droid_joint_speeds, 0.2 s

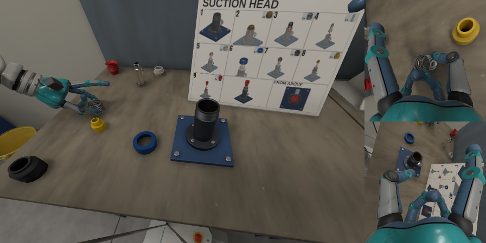R joints 71 74 -67 135 90 -40 91, 363 -111 285, 18 69 -71, 97 -25 0, 56, tips 0 -35 123, 87 0 115, 0 34 123, 17 0 79. L joints -8 29 13 103 -113 76 -148, 381 379 24, 44 -52 -73, -76 -65 1, 40, tips 0 24 124, 88 0 115, 0 -29 124, 17 0 79. Torso joints 490. Base. Head 16 48. Camera 152 22 302, 64 18 -74, 27 -96 0

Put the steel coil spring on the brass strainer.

[0.00, 0.00, 0.00, 0.00, 0.00, 0.00, 0.00, 0.56, 0.000, 0.000, 0.000, 0.000, 0.000, 0.000, 0.000, 0.000, 0.000, 0.000, 0.000, 0.000, -0.01, 0.00, 0.00, 0.00, 0.00, 0.00, 0.00, 0.74, 0.000, 0.000, 0.000, 0.000, 0.000, 0.000, 0.000, 0.020, -0.004, 0.000, 0.000, 0.000, 0.000, 0.000, 0.000, 0.00, 0.00, 0.00]
